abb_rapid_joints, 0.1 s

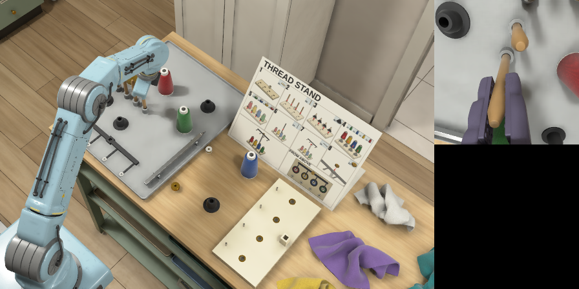R joints -20 50 -7 70 -1 78 44, 646 223 118, -12 21 -97, 87 50 0, 11. Torso joints 530. Base. Camera -21 -639 1464, 42 34 -84, 66 -75 2
MoveAbsJ [-20.3,49.5,-7.1,69.5,-1.3,78.0,44.5], vmax, fine, tool0;
g_MoveTo 10.7;
Set_torso [530.0];
Set_base [0.0,0.0,0.0];

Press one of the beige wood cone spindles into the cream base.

MoveAbsJ [-20.4,48.8,-7.2,68.9,-2.1,79.7,44.3], vmax, fine, tool0;
g_MoveTo 0.3;
Set_base [0.0,-0.2,0.0];
